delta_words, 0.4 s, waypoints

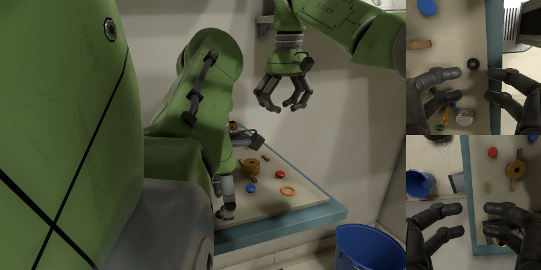R 191 197 582, 0 100 0, -97 0 -24, 26, tips 19 -21 131, 18 21 131, -18 21 130, -18 -21 130. L 7 300 353, 0 100 0, 16 0 -99, 32, tips 18 24 131, 18 -23 131, -18 -23 131, -18 23 131. Base. Camera 336, -1 41 91, 100 3 0

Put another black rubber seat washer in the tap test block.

R right 0t500499500i500501500m500500500r500500500 L left 1 down 29 away 1 open 1t500500500i500499500m500499500r500501500 B500500500
